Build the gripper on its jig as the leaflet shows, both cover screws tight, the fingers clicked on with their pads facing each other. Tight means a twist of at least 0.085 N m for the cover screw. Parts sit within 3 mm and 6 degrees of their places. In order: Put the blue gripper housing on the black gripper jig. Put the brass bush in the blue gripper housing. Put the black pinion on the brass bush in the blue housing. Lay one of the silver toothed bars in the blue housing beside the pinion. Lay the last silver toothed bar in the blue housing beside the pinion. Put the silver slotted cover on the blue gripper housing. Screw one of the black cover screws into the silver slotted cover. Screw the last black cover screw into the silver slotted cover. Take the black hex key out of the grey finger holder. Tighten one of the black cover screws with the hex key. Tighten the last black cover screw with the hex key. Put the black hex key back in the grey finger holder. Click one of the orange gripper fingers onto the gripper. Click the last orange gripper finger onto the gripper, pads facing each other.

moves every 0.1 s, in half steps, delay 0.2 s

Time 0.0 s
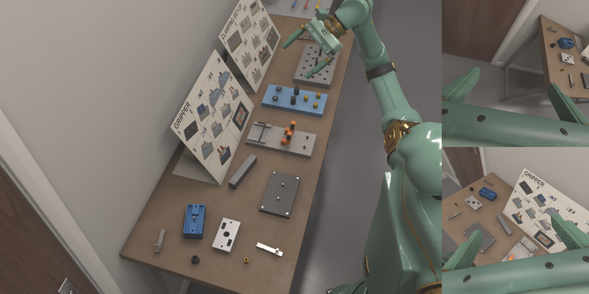C549 R547695501425563479452470583110e621724520 L511750287444562555548470582110e604753251

hold
B502496494
B505486480
B510474462
R500504511 B513464448
B514459442
B514459442
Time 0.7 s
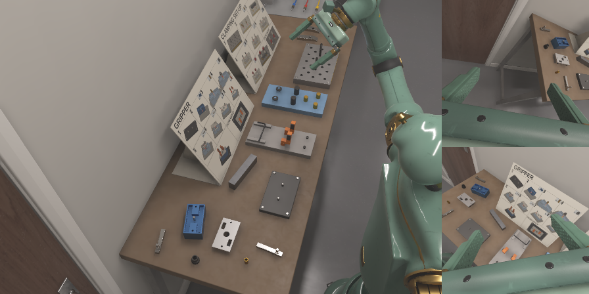C549 R557695519423563486460470587110e632724531 L499750310450562560556470577110e588753265

B512466451
B508478467
L501500493
hold
hold
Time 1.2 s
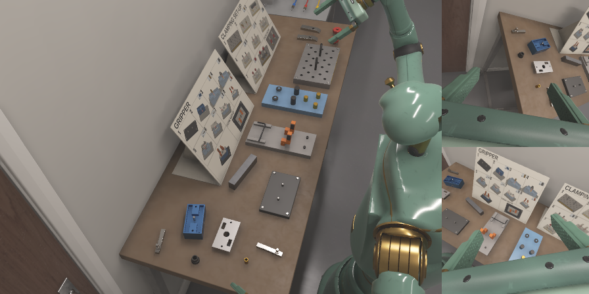C549 R575695545422562497474471592110e651724544 L487750346459562567567471568110e568753287

hold
hold
hold
hold
R493516482496494501480 L496506521499506501494
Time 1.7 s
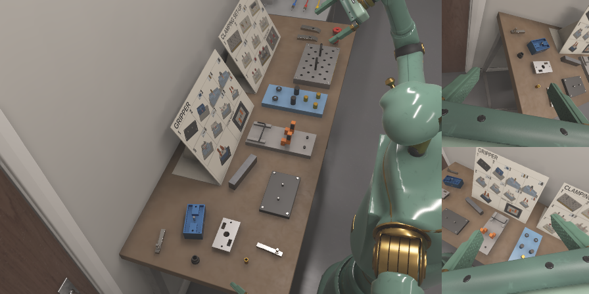C549 R575695544422563497473471592110e651724544 L487750345459562567567471568110e568753287

R486540466493488501500 L488514548496514501500
R479562450489480503500 L481520569493520501500
R474574433484476504500 L478524580491524503500
R474580425484472504500 L480524579493522504500
R474580425484472504500 L481522572494520506500e446490522
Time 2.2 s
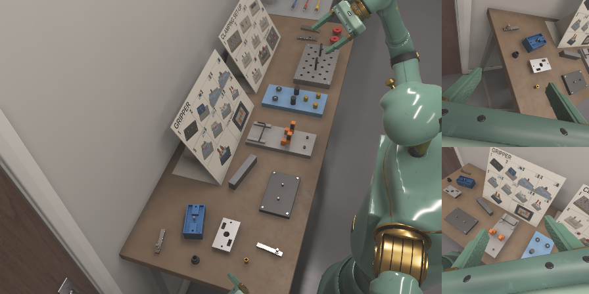C549 R570707533422560482462477590090e648737543 L484754358468565569576474559104e560746288

R474582425483470503500 L481522575494522506500e440512539
R474584425483470503500 L478524583493524507500e433524555
R474582425484470501500 L477528593493528507500
R475582426484470501500 L475530600493530507500
R476580428484472501500e485572453 L475530603493530510500
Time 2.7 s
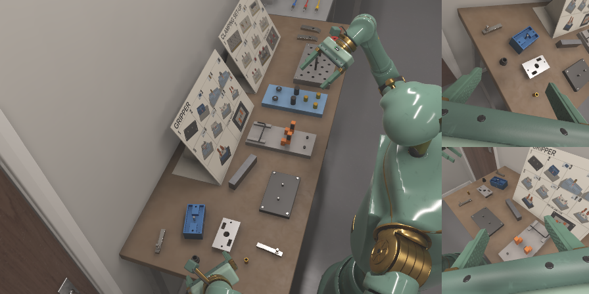C549 R563729512429553454440488579090e642759535 L478762379480568570588481543104e543749299

R476582428484472501500 L474530605493530510500
R476580428486470503500 L474530605493530510500
R478578429486470503500 L475530603494530511500
R481570435487474501500 L475532603496530513500
R483560446489478500500e492530466 L474530602497530511500
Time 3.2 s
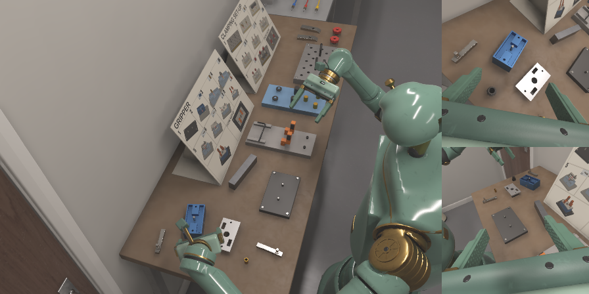C549 R556750493443543430421496561090e639775522 L471770407495572570598491517104e526752323

R489544463492484500500 L477526590497526511500
R492530477494490500500 L481522575499522510500
R497518486497494500500 L487518552499516507500
R499510490 L491516534499510504500
R500504494500498500500 L496512516
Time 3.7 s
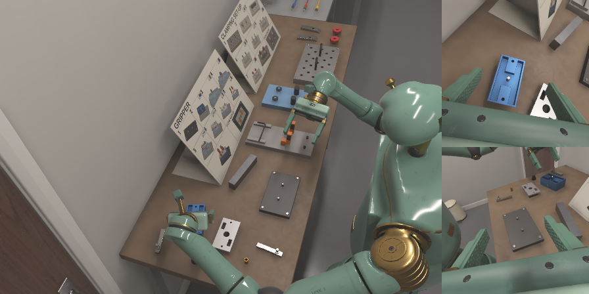C549 R553761483454538420413500550090e637780517 L466777428505573568600498494104e518749346

L500510506
L500506500
hold
hold
hold
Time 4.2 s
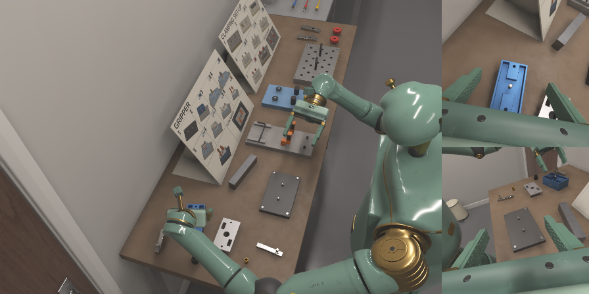C549 R553762482454538419413500549090e637780516 L465780430505573568600499493104e518749348

hold
hold
L503498500
R503498500
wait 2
R500500500
L500502500500500500488
L499516504
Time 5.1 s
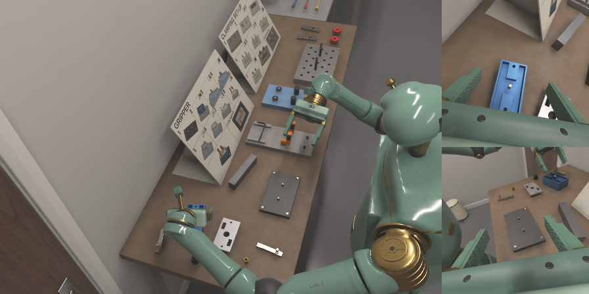C549 R553761483454538419413500549090e637780517 L465779430505573568600499493104e518749348

L497534508500502500500
L497540506
L497540503
L500540500
L500538500
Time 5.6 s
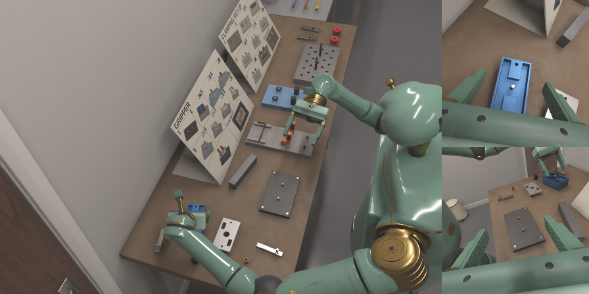C549 R553762483454538419413500549090e637780517 L465788432506573568600499492092e519752351

L501532501e508520509
L501524501e507516507
L501518499e506510503
L500508497
L500504500
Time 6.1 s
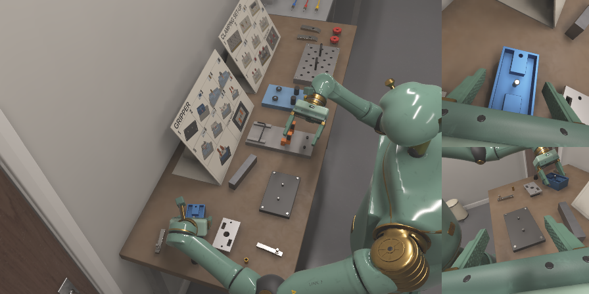C549 R553761483454538419413500549090e637781517 L465796432506573568600499492092e520755353

hold
hold
hold
L501498499501500501460
L501500499500500500460
L501500499500500500460
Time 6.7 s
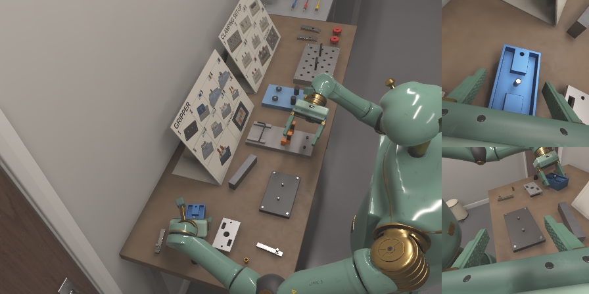C549 R553761483454538419413500549090e637781517 L464796432506573568600500492091e521756353

L500500500500500500490
L500496500500500500490
L504476501500500500490
L508450503
L517418506501502501500
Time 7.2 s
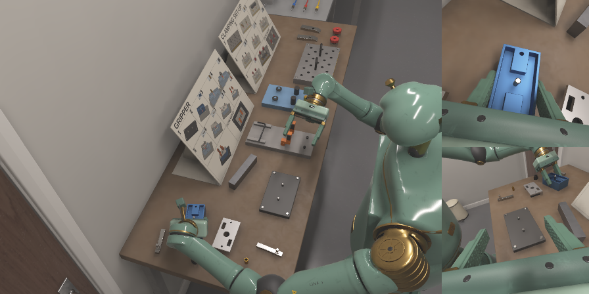C549 R553762483454538419413500549090e637781517 L465796432506573568600500492060e520755352

L531402509500506500500
L554412517500508500500
L576432526503508500500
L592460530503510500500
L600478533501510499500e513524493
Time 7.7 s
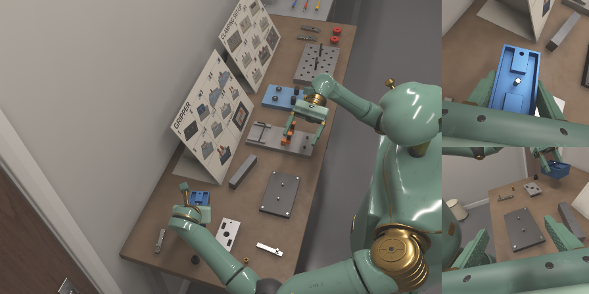C549 R553761483454538419413500549090e637781517 L474777435508574567599500488060e519751347

L604490537501510499500e516530502
L604494537501512499500
L606496536500512500500
L606496536500512500500
L604496535501510499500
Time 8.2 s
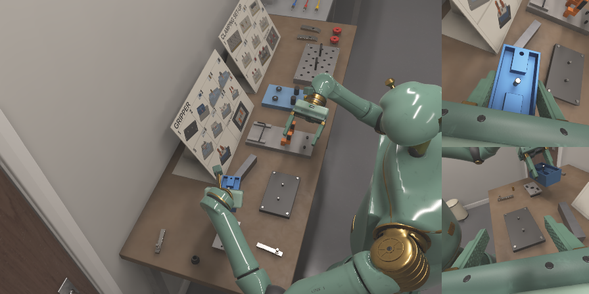C549 R553762483454538419413500549090e637780517 L500773444514573567598500479060e522757346

L604498535501510499500
L602504535501510499500e515528530
L597514533500510500500
L576530526500508500500
L551542517501506499500
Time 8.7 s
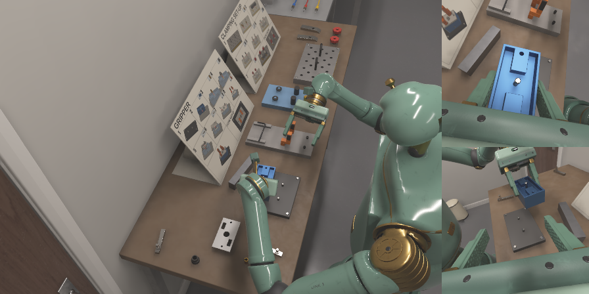C549 R553762483454538419413500549090e637780517 L528774453520573565596500471060e525763353

L528540506501504499500
L516528502
L506518500
L501510499
hold
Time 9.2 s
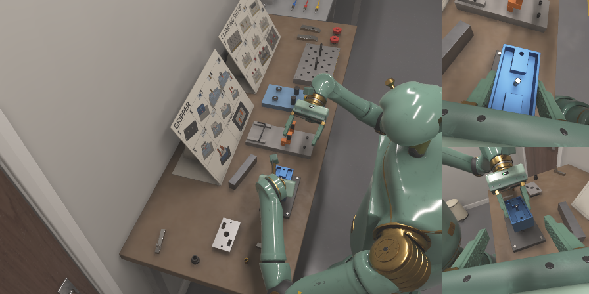C549 R553761483454538419413500549090e637780517 L538784457523573564594499467060e529769354

hold
L500496500
hold
hold
L501502501503502500500
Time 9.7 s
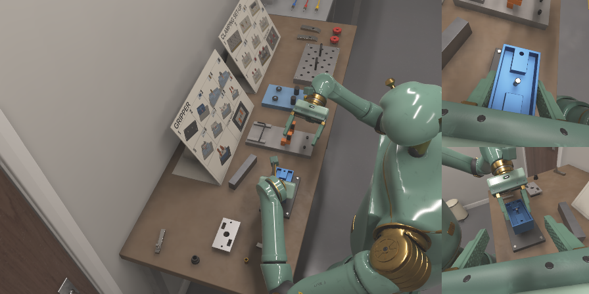C549 R553762483454538419413500549090e637780517 L538785457523573564594499467060e530769354

L503510503504502501500
L501512501
L501510499
L501508499
L501508499
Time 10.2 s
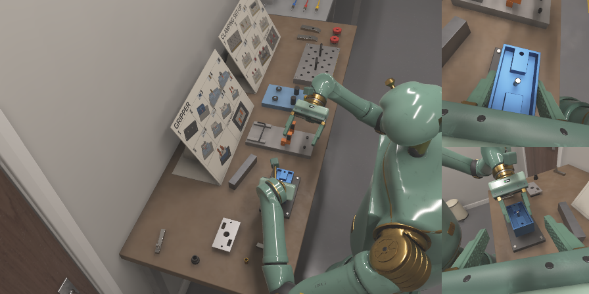C549 R553762483454538419413500549090e637780517 L538788458523572565594501466060e531771353

hold
L500500500501502499500
hold
hold
L501504501
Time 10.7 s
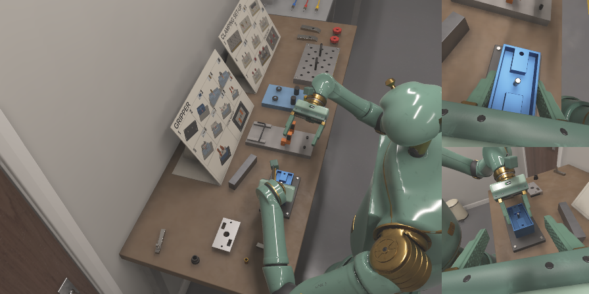C549 R553761483454538419413500549090e637780517 L538790457524572565594500466060e531771353

L501508501
L501512501
L501514501
hold
hold
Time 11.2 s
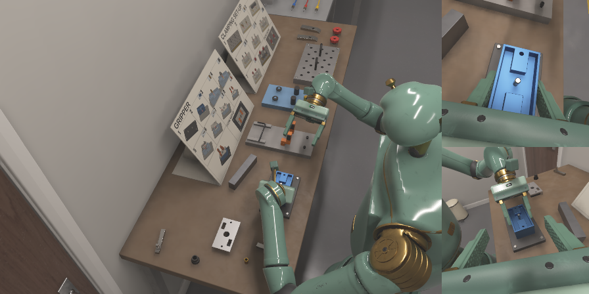C549 R553762483454538419413500549090e637781517 L538792457524572565594500466060e532772353

L501496501
hold
hold
L501498501
L501500501
L501500501
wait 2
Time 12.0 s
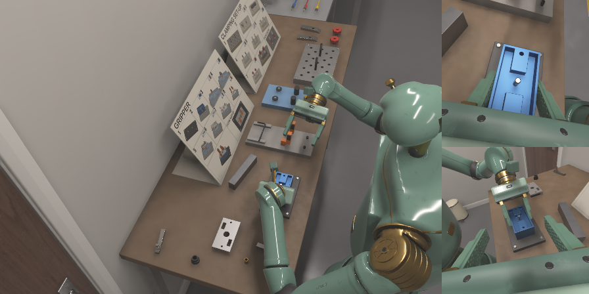C549 R553761482454538419413500549090e637780517 L538792457524572565594500465060e532772353

L503502503501500501516
hold
hold
hold
L500490497
L501472499
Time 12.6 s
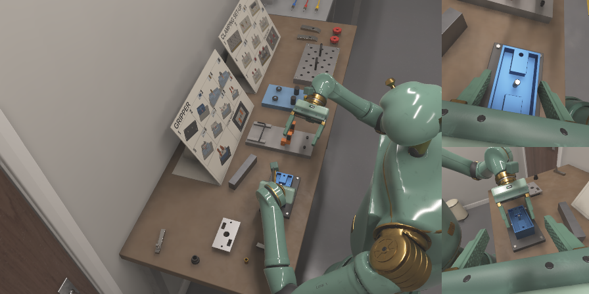C549 R553761483454538419413500549090e637780517 L538792458524572565594500465076e533772353

L500454500
L500446500e483482511
L497438494500498500504e482478510
L494426486499496499500e475468503
L485424467497494500500e472462486
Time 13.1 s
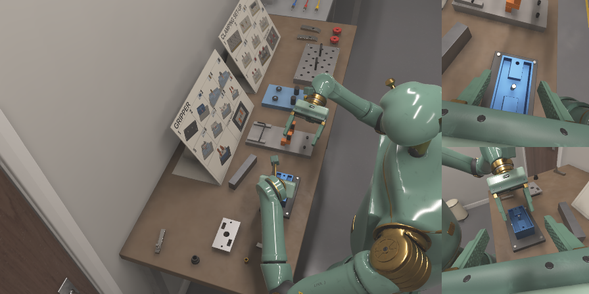C549 R553762483454538419413500549090e637781517 L538781457523572565594501466080e529768354

L472434443496490501500e476464462
L459452422496486501500
L452476409496484501500
L450492404494482500500
L451500402494482500500
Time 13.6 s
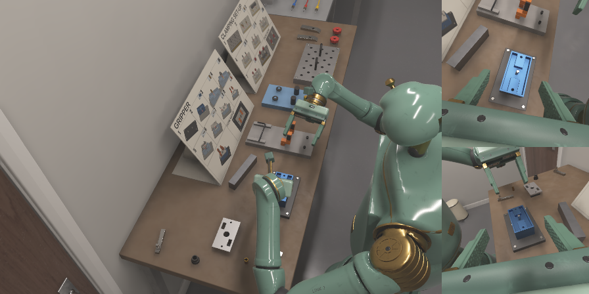C549 R553761483454538419413500549090e637781517 L529766441515574565597501476080e524760342

L451502402494482500500
L450502401493482501500e529484415
L450504404493482501500
L451512402493482499500
L454528408493482499500
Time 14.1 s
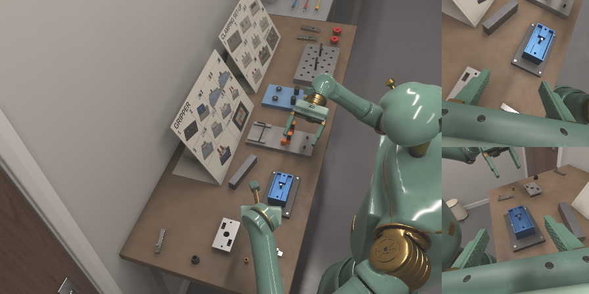C549 R553761483454538419413500549090e637781517 L516766415504578563600501493080e530755318

L458550418494482500500
L468564439494486500500
L480568463496490501500
L490558482497494500500
L496542490
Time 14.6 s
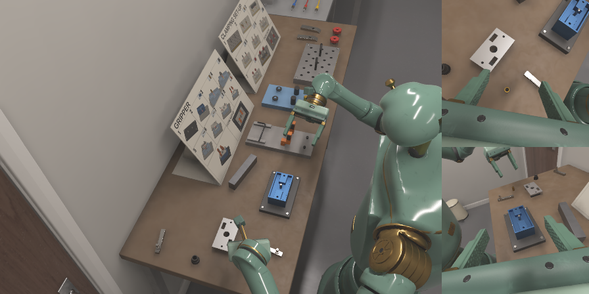C549 R553761482454538419413500549090e637781517 L506779397496580559600500507080e542753303

L500528494
L500518497
L500508500
hold
L501500499
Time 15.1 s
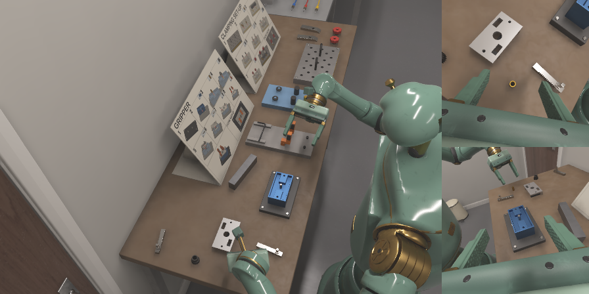C549 R553761483454538419413500549090e637781517 L506787396496581559600500508080e544755302

hold
hold
L501516504500498500460
L501530507500498500460
L500536506500500500465
